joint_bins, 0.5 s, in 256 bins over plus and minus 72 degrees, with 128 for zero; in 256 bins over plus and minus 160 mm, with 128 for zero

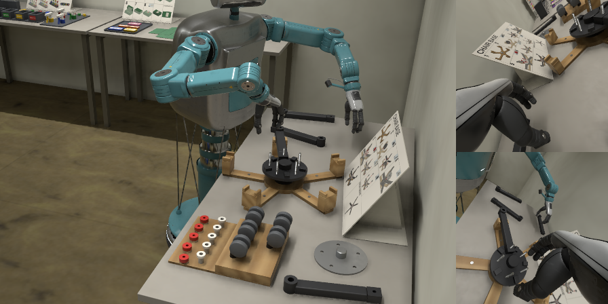R joints 79 73 -57 96 115 -81 -53, 465 -349 244, 0 0 -100, 26 96 0, 60, tips 15 9 125, 24 84 126, 6 84 126. L joints 89 38 -92 93 69 -46 20, 578 114 113, 0 0 -100, -76 65 0, 57, tips 15 -11 125, 24 -83 125, 6 -83 126. Torso joints 264. Base. Camera 1232 -1697 941, -50 73 -46, 82 57 2

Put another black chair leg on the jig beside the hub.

128 128 128 128 128 128 128 160 128 128 128 128 128 128 128 128 128 124 123 131 103 98 107 192 153 128 128 128 128 128 128 128 128 128 128 128 128 128
